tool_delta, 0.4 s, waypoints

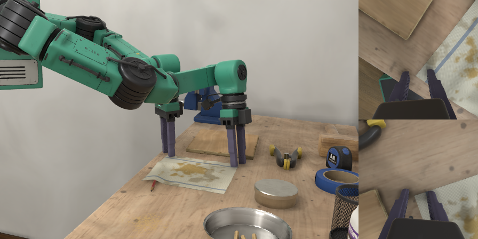R 171 387 1075, 13 98 -17, -63 -5 -77, 30. L -12 387 1133, 8 100 -2, 42 -5 -91, 28. Camera 402, 1 25 97, 100 -4 0

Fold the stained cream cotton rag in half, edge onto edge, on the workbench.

R500500504500500500501 L500500502500500501500
